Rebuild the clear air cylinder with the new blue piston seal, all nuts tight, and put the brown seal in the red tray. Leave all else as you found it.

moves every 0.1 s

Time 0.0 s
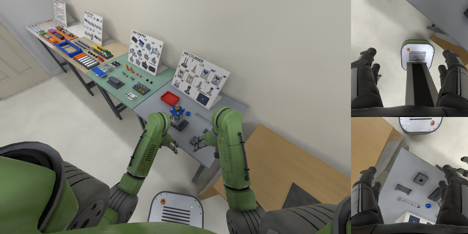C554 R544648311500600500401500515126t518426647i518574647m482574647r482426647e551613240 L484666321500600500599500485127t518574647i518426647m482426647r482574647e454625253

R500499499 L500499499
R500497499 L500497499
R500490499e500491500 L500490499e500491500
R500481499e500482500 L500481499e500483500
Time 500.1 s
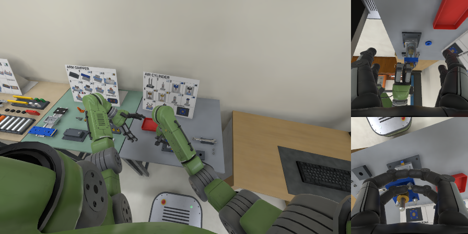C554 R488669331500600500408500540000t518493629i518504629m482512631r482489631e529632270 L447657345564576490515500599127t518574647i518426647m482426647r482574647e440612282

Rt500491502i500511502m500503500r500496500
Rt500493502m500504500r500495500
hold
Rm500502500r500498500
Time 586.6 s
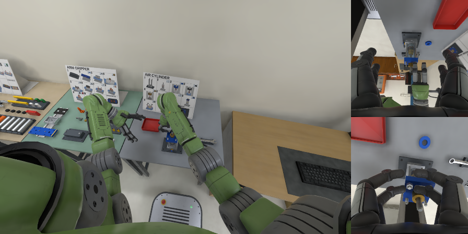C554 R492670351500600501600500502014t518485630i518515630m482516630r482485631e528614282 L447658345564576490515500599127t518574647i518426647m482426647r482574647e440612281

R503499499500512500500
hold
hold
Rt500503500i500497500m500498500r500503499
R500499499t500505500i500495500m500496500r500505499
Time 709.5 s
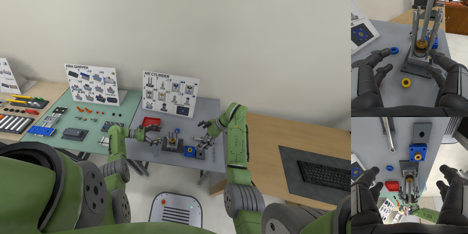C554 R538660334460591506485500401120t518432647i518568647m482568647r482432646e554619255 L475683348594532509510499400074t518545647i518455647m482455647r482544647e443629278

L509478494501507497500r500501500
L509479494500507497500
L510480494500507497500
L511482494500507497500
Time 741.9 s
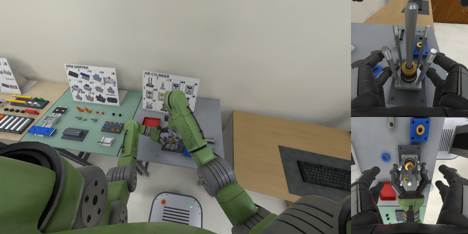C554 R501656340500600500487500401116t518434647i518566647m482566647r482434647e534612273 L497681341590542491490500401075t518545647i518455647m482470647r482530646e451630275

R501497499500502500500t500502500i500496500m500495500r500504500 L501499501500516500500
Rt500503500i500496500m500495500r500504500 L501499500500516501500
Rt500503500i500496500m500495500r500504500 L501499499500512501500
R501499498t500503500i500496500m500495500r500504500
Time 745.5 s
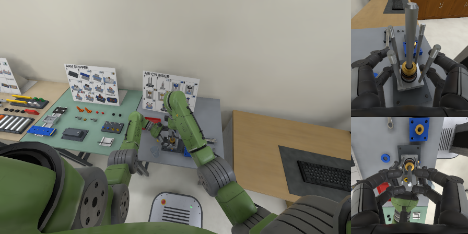C554 R501657340500600500485500401019t518480631i518515631m482511631r482485630e534612272 L497681340585542468465499406075t518545647i518455647m482470647r482530646e451626288

Rt500505500i500495500m500495500r500505500
Rt500505500i500495500m500495500r500505500
Rt500505500i500495500m500495500r500505500
Rt500505500i500495500m500497500r500505500
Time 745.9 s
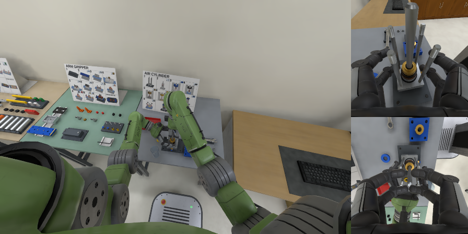C554 R501657340500600500485500401008t518486631i518510631m482506631r482490630e534612272 L497681340585542468465499406075t518545647i518455647m482470647r482530646e451626288

Rt500505500i500495500r500505500
Rt500505500i500496500r500505500
R501501498t500505499
R500503498t500501499i500498499m500497498r500502498
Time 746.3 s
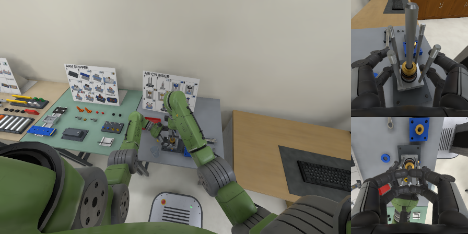C554 R501657340500600500485500401000t518492631i518506631m482506632r482493632e534612272 L497681340585542468465499406075t518545647i518455647m482470647r482530646e451626288

R500504499t500506495i500489493m500488492r500512492
R501503499t500514490i500478484m500478483r500522483
R501503499t500520484i500471474m500470473r500530473
R501504498t500520484i500472474m500470472r500530473
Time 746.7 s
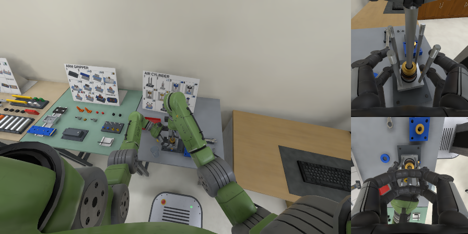C554 R501659340500600500485500401000t518494630i518504630m482505630r482495630e534613272 L497681340585542468465499406075t518545647i518455647m482470647r482530646e451626288

R501505498m500471473
Rm500471474
R501505499
hold
hold
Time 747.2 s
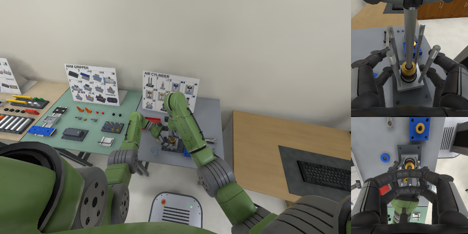C554 R501659340499600500485500401000t518494629i518504630m482505629r482495629e534613272 L497681341585542468465499406075t518545647i518455647m482470647r482530646e451626289

R501507498
R501508498
R502509498r500529475
R502510498
R501510498
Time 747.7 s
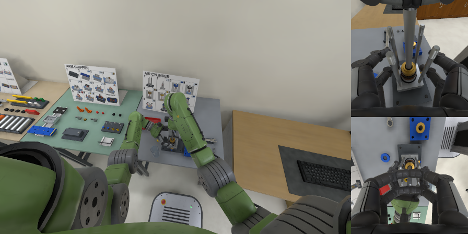C554 R501659341499600501485501401000t518494629i518504630m482505629r482495629e534614273 L497681341585542468465500406075t518545647i518455647m482470647r482530646e450626289

hold
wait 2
Lm500508500r500491500
Lm500512500r500488500
hold
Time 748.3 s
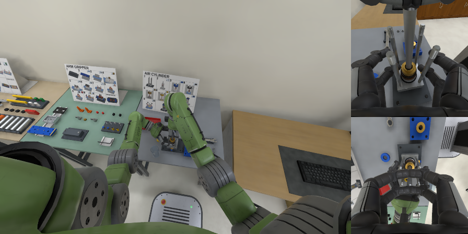C554 R501659341499600501485501401000t518494629i518504630m482505629r482495629e534614273 L497681341585542468465500406075t518545647i518455647m482474647r482526646e450626289

Lm500508499
Lm500512498r500491500
Lr500488499
Lr500485498
Lr500483495
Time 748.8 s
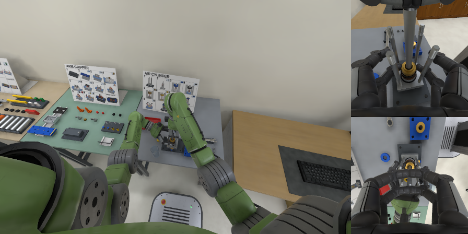C554 R501659341499600501485501401000t518494629i518504630m482505629r482495629e534614273 L497681341585543469465500406075t518545647i518455647m482477648r482521648e450626289

Lr500481493
hold
L501500501500501500500
hold
hold
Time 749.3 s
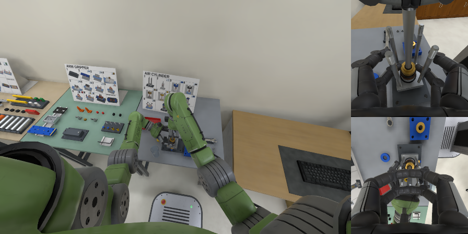C554 R501659341499600501485501401000t518494629i518504630m482505629r482495629e534614273 L497681341585543468465499406075t518545647i518455647m482476649r482520648e450626290

L501500501500493500500
L501501500500485500500
L501500499500481500500
Rt500516488i500474480m500473480r500526481 L502501498500480500500r500499500
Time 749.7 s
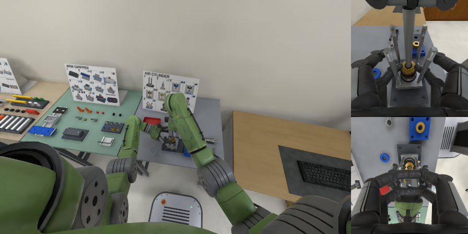C554 R501660341499600500485500401000t518496628i518501626m482503626r482497625e535614273 L497681341589543483481499402075t518545647i518455647m482479648r482516646e451629279

Rt500517487m500473481r500526483 L502501499500480500500r500502501
L502501499500482499500r500504501
Rt500518485i500475479r500526482 L501500498500488499500
Rm500473480r500526481 Lr500499499
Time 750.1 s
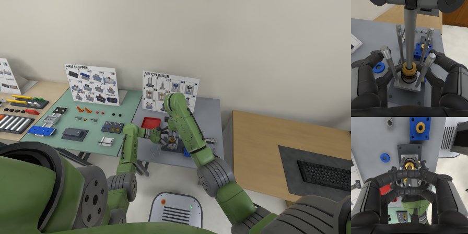C554 R501660341499600501485500401000t518495629i518501627m482503626r482497626e534614273 L498681342590543504504499400075t518545647i518455647m482480648r482521647e451632266

Lr500495498
Lr500492498
Lm500491500r500504499
Lm500487500r500510499
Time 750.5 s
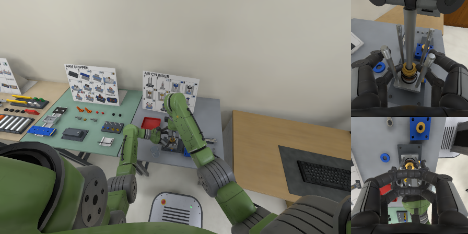C554 R501660340499600501485500401000t518495629i518501627m482503626r482497626e534614272 L498681341591542504505499400075t518545647i518455647m482478648r482521647e452632265

Lm500487499r500513499
Lm500488499r500510500
Lm500498499r500502501
Lm500503500r500498501
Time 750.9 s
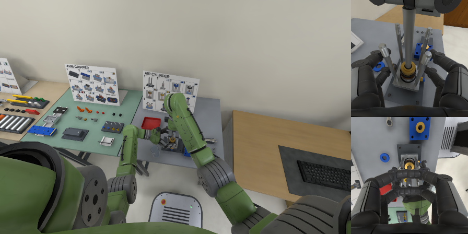C554 R501660341499600501485501401000t518495629i518501627m482503626r482497626e534614273 L498681341590542505506499400075t518545647i518455647m482464647r482532646e452632265

Lm500506500
Lr500498500
hold
hold
hold
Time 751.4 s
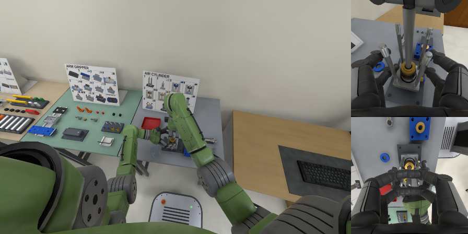C554 R501660341499600501485501401000t518495629i518501627m482503626r482497626e534614273 L498681341590542505506499400075t518545647i518455647m482470647r482530647e452632265

hold
L501501501
hold
hold
L500500499
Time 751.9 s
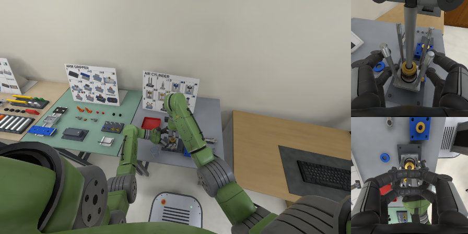C554 R501660341499600501485501401000t518495629i518501627m482503626r482497626e534614273 L498681342590542505506499400075t518545647i518455647m482470647r482530647e452632265

hold
L500500500500501500500
L500500500500508500500
L500500501500515500500
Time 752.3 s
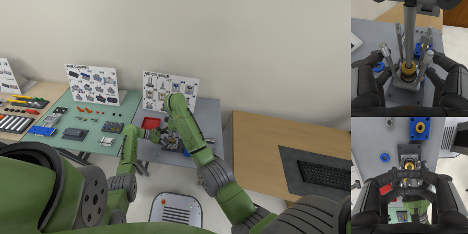C554 R501660341499600501485501401000t518495629i518501627m482503626r482497626e534614273 L497681341591542504504499400075t518545647i518455647m482470647r482530647e452632268

L501499502500519500500
L501500502500519501500
L501500502500519501500
L501499502500518500500
